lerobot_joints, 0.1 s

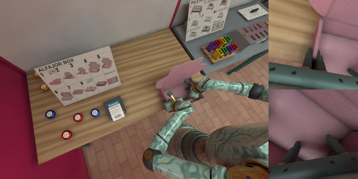R joints 43 10 -64 90 70 -109 51, 419 -1 816, 10 10 -99, 73 -69 0, 76. L joints 34 41 -64 119 47 -97 96, 425 172 845, 48 0 -88, -1 -100 0, 9. Torso joints 369. Base. Camera 313 484 1636, 32 -17 -93, -39 -92 3
{"right_j1.pos": 42.8, "right_j2.pos": 10.3, "right_j3.pos": -64.4, "right_j4.pos": 89.5, "right_j5.pos": 70.3, "right_j6.pos": -108.8, "right_j7.pos": 51.5, "right_grip.pos": 69, "left_j1.pos": 34.3, "left_j2.pos": 41.0, "left_j3.pos": -63.8, "left_j4.pos": 118.7, "left_j5.pos": 46.6, "left_j6.pos": -97.1, "left_j7.pos": 96.2, "left_grip.pos": 8, "t1.pos": 368.5, "forward.pos": 0.0, "left.pos": 0.0, "turn_left.pos": 0.0}

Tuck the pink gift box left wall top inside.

{"right_j1.pos": 42.4, "right_j2.pos": 10.2, "right_j3.pos": -64.7, "right_j4.pos": 88.6, "right_j5.pos": 69.4, "right_j6.pos": -107.8, "right_j7.pos": 50.8, "right_grip.pos": 69, "left_j1.pos": 33.4, "left_j2.pos": 40.6, "left_j3.pos": -64.6, "left_j4.pos": 116.6, "left_j5.pos": 44.1, "left_j6.pos": -94.5, "left_j7.pos": 95.3, "left_grip.pos": 7, "t1.pos": 367.6, "forward.pos": -0.1, "left.pos": 0.0, "turn_left.pos": 0.0}
